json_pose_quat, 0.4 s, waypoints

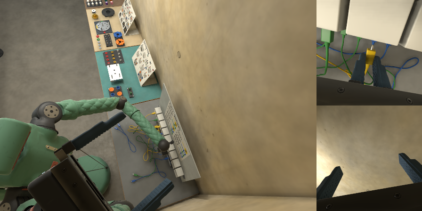R 637 -122 2210, 77 64 0, 59 -72 -36, 110. L 823 146 993, 8 3 -100, 30 -95 0, 15. Base. Camera 636 -172 2463, 9 45 -89, 100 -1 10
{"right": {"position": [0.637, -0.122, 2.210], "rotation": [0.358, -0.698, -0.112, -0.609], "gripper": 0.110}, "left": {"position": [0.823, 0.146, 0.993], "rotation": [0.007, -0.988, -0.150, -0.042], "gripper": 0.015}, "base": [0.000, 0.000, 0.000]}

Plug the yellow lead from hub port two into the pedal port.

{"right": {"position": [0.634, -0.121, 2.211], "rotation": [0.358, -0.698, -0.113, -0.610]}, "left": {"position": [0.825, 0.147, 0.992], "rotation": [0.007, -0.988, -0.150, -0.044], "gripper": 0.008}}
